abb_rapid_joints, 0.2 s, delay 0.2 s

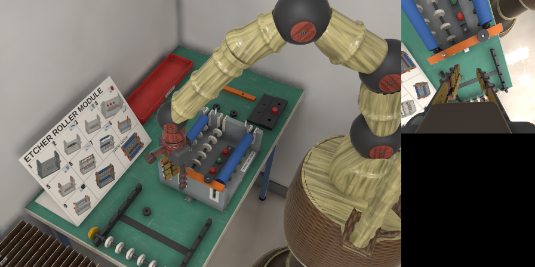R joints -24 12 38 95 0 34 136, 507 211 159, 0 0 -100, -93 38 0, 44. Torso joints 361. Base. Camera 95 818 1232, 31 -57 -76, -88 -48 0
MoveAbsJ [-23.7,12.4,37.8,95.2,0.4,34.4,135.7], vmax, fine, tool0;
g_MoveTo 44.1;
Set_torso [360.9];
Set_base [0.0,0.0,0.0];

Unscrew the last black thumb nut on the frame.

MoveAbsJ [-21.6,6.3,39.9,102.5,0.3,31.1,147.7], vmax, fine, tool0;
Set_base [0.2,0.0,0.0];
